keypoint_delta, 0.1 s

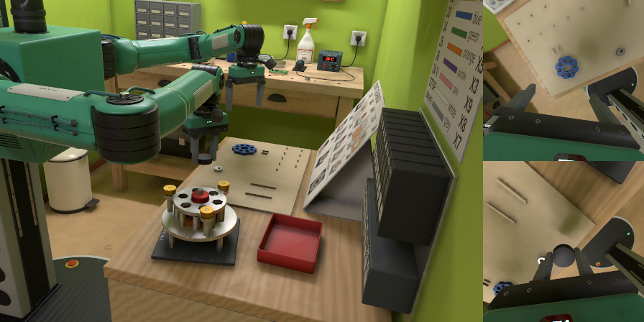R -74 424 965, 0 100 -1, -84 0 -54, 43. L 30 346 1223, 0 100 0, -79 0 -61, 110. Camera 503, 2 41 91, 100 -6 0

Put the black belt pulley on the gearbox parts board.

R500528503495500497505500503 L500500500
